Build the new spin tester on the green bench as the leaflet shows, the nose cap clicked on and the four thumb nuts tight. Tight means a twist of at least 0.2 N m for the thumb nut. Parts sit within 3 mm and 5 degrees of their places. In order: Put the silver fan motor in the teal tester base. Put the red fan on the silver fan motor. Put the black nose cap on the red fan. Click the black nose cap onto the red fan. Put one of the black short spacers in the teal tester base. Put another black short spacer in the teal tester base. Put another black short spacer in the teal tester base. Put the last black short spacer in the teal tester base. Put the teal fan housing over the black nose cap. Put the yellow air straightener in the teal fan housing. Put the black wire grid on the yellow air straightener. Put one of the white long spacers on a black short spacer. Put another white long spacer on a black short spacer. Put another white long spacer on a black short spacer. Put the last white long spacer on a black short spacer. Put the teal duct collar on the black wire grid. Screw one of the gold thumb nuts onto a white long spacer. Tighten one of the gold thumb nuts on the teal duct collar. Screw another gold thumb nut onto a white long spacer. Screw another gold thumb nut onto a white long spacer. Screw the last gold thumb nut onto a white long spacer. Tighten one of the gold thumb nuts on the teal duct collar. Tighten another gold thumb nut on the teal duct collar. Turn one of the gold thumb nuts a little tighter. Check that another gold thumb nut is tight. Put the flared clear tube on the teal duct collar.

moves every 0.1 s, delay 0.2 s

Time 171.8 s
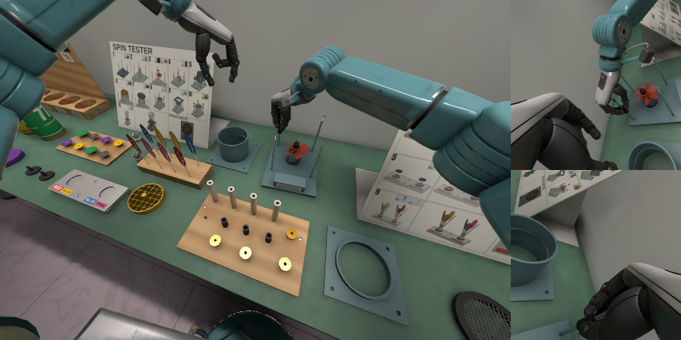C549 R519578367502600503456498590006t515534624i521556625m504555625e574533287 L478540361500600500410500457022t515479625i515427626m507456574e411520304 E512549

Rt500499500i500501500m500501500
Rt500498500i500502500m500502500
Rt500498500i500503500m500503500
Rt500497500i500503500m500503500
Rt500492500i500510500m500511500
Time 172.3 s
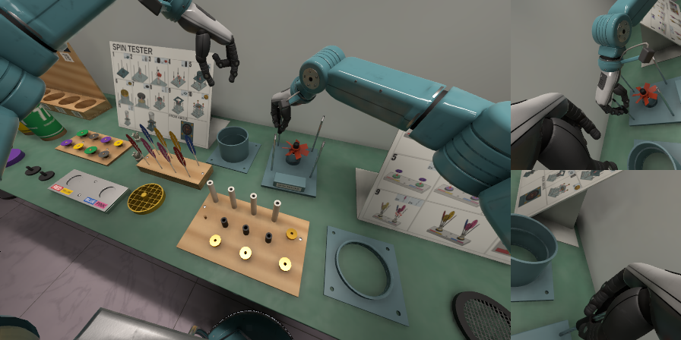C549 R519578367502600503455498590010t515532624i521557625m504557626e574533287 L478540361499600500410500457022t515479625i515427626m507456574e411520305 E512549

Ri500510500m500511500
Rt500496500
hold
hold
Ri500501500
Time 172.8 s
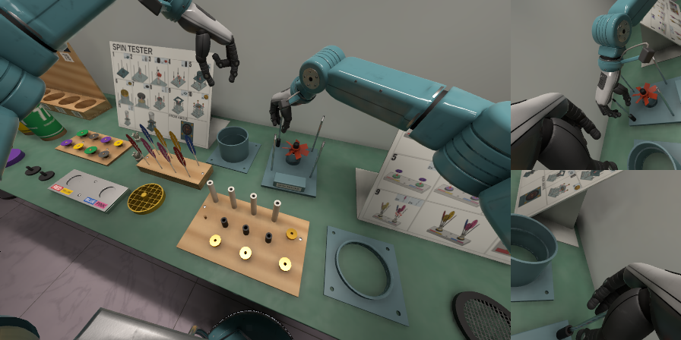C549 R519578367502600503455498590029t515525624i521568625m504569626e574533287 L478540361499600500410500457022t515479625i515427626m507456574e411520305 E512549

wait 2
R500492500
R500483500
R500472500
R500465500
R500461500
R499461498
